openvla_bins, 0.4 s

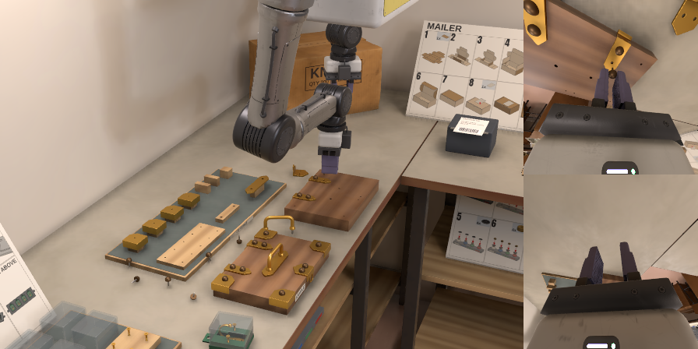R 220 -221 2100, 1 91 42, 100 -3 4, 30. L 167 -19 1859, 1 90 43, 17 -42 89, 11. Base. Camera 1648, -1 -90 -43

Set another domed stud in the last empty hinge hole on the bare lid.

128 128 128 128 128 128 81 128 135 132 130 131 121 19 128 128 128
